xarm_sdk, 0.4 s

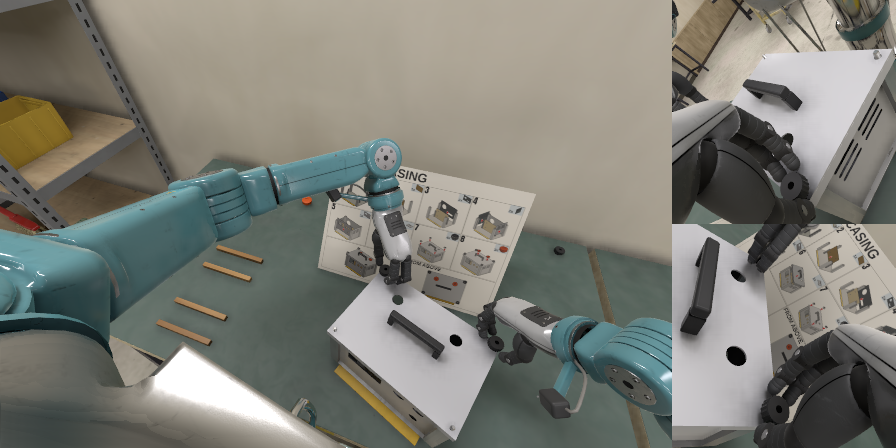R 395 -111 1007, 0 -1 -100, 72 70 -1, 27, tips 15 25 124, 24 67 126, 6 68 125. L 444 109 1008, 0 1 -100, 59 80 1, 28, tips 16 -25 125, 24 -68 125, 6 -68 125. Base. Head 28 48. Camera 97 37 1514, 59 32 -74, 47 -88 0
right.set_servo_cartesian([394.5, -110.6, 1006.5, -179.3, 0.5, 134.1])
right.set_gripper_position(240)
right.move_thumb(15.0, 25.4, 124.1)
right.move_index(24.1, 67.5, 125.6)
right.move_middle(6.0, 67.5, 124.8)
left.set_servo_cartesian([443.9, 108.7, 1007.6, 179.3, -0.3, 143.6])
left.set_gripper_position(246)
left.move_thumb(15.7, -24.8, 124.6)
left.move_index(24.0, -67.5, 125.1)
left.move_middle(6.2, -67.8, 125.2)
base.move(0.0, 0.0, 0.0)
head.move(28.2, 47.6)

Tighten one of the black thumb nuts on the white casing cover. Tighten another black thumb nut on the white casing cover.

right.set_servo_cartesian([394.4, -110.4, 1007.7, -179.6, 0.1, 184.3])
right.set_gripper_position(246)
right.move_thumb(15.1, 25.3, 124.2)
right.move_index(24.1, 68.3, 125.4)
right.move_middle(6.0, 67.7, 125.0)
left.set_servo_cartesian([444.0, 108.3, 1008.3, 179.7, 0.0, 194.3])
left.set_gripper_position(252)
left.move_thumb(16.2, -25.0, 124.8)
left.move_index(24.0, -68.1, 125.1)
left.move_middle(6.7, -68.2, 125.2)
base.move(0.0, 0.2, 0.0)
